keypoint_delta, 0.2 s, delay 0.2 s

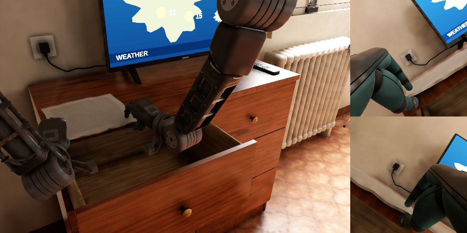R -136 408 734, -51 64 58, -43 -77 47, 9, tips 15 29 124, 15 62 126, 6 44 75, -10 40 66. L -301 406 629, -25 65 72, 21 76 -61, 6, tips 15 -32 125, 15 -62 126, 6 -44 75, -10 -40 66. Base. Camera 1278, 0 48 88, 100 0 0

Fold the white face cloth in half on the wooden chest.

R500500500496493504504507496t500506500i500492500m500500500r500500500 L500500500499496503501504497t500491500i501508500m500500500r500500500 B500500500
